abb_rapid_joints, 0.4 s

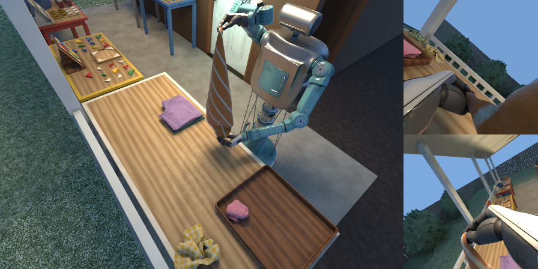R joints 132 9 -88 80 48 -110 159, 560 -82 1541, 94 13 -31, 14 -99 0, 0, tips 15 48 123, 22 53 126, 5 44 122. L joints 31 16 -49 62 80 17 42, 620 79 950, 56 -83 -10, -83 -56 1, 0, tips 13 -38 125, 22 -48 125, 8 -50 127. Torso joints 414. Base. Camera 1230 641 1970, -41 -49 -77, -80 60 4
T_ROB_R: MoveAbsJ [132.4,8.9,-87.7,80.3,48.0,-109.8,159.5], vmax, fine, tool0;
T_ROB_R: g_MoveTo 0.0;
T_ROB_R: Set_thumb [15.5,48.3,123.5];
T_ROB_R: Set_index [21.8,53.0,126.4];
T_ROB_R: Set_middle [5.1,43.9,121.5];
T_ROB_L: MoveAbsJ [31.2,16.5,-48.8,61.9,80.2,17.5,41.7], vmax, fine, tool0;
T_ROB_L: g_MoveTo 0.0;
T_ROB_L: Set_thumb [13.2,-38.1,125.1];
T_ROB_L: Set_index [21.5,-48.4,125.0];
T_ROB_L: Set_middle [8.4,-49.7,126.5];
Set_torso [413.6];
Set_base [0.0,0.0,0.0];

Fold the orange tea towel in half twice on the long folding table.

T_ROB_R: MoveAbsJ [127.4,25.8,-86.5,99.4,46.7,-105.4,159.4], vmax, fine, tool0;
T_ROB_R: Set_thumb [18.5,71.3,112.5];
T_ROB_R: Set_index [19.1,31.9,116.4];
T_ROB_R: Set_middle [4.4,43.0,120.4];
T_ROB_L: MoveAbsJ [26.7,28.0,-45.1,79.1,123.0,16.5,-0.3], vmax, fine, tool0;
T_ROB_L: g_MoveTo 0.2;
T_ROB_L: Set_thumb [18.1,-68.1,111.4];
T_ROB_L: Set_index [18.7,-32.1,117.5];
T_ROB_L: Set_middle [4.7,-37.5,120.2];
Set_base [-0.1,0.0,0.0];
